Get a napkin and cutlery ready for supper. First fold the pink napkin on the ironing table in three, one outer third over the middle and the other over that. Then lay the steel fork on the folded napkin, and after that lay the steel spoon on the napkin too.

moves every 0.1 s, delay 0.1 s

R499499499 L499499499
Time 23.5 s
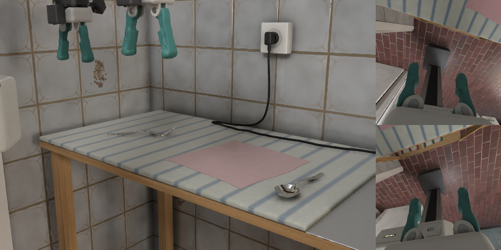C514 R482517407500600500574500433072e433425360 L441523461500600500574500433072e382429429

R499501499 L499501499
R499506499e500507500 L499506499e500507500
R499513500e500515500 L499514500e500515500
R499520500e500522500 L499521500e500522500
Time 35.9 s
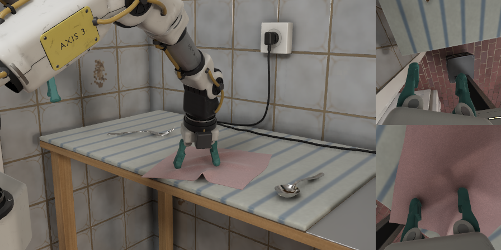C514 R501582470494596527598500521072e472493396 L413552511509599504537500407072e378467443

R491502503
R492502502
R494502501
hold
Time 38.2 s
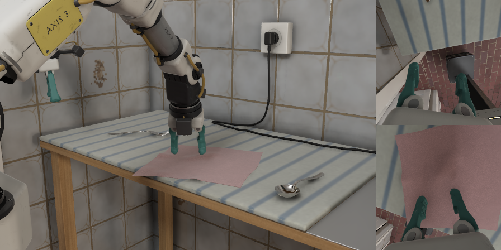C514 R497575476507595531599498484046e463486399 L413551511509599504537500407072e378467443

R494491529504519497500
R493492529505519497500
R494494529505519498500
R494496529505519498500
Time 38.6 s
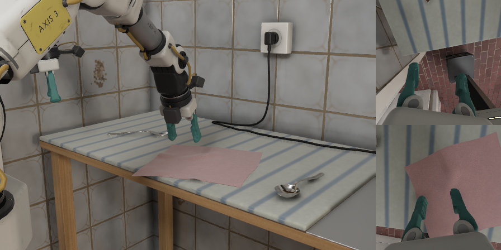C514 R495571487519593533591497458046e455488406 L413552511509599504537500407072e378467443

R494499528504520497500
R494502527504520497500
R494506526504519497500
R495510525505519497500
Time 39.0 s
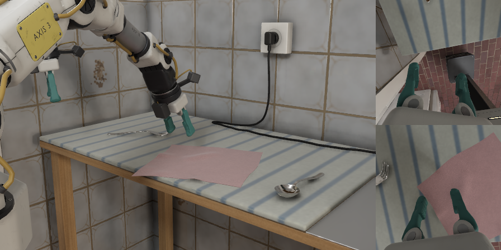C514 R493570499530590531576497435046e447497415 L413552511509599504537500407072e378467443

R495513523505518497500
R496513520504516498500
R497509512503509499500
R499504503501504499500
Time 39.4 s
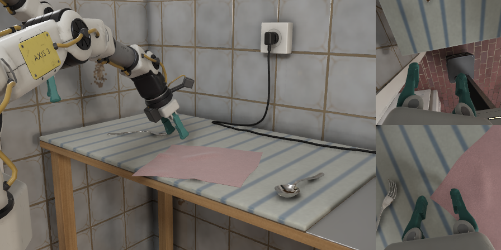C514 R490575509540587527557499418046e444514422 L413552511509599504537500407072e378467443

hold
hold
R500499498
hold
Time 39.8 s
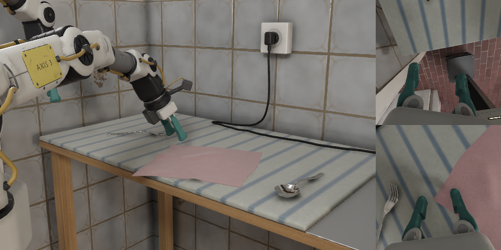C514 R490576511542587527554500416046e444518423 L413552511509599504537500407072e378467443

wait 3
R498505497501500500500
R497511497
R497513497
R498511498
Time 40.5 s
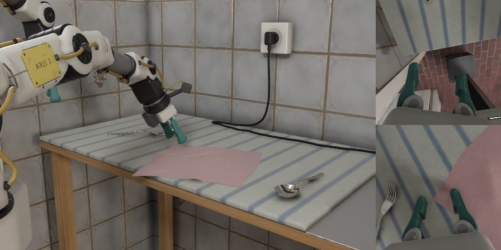C514 R490578510542587527554500416046e444517423 L413552511509599504537500407072e378467443

R499506498
R500502498
hold
hold
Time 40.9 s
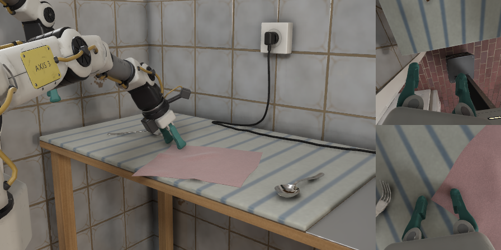C514 R489581510542586527554500416046e443518423 L413552511509599504537500407072e378467443

R501501497501500500490
R501501496
R502501495500500501480
R503501494
R503501495500500501474
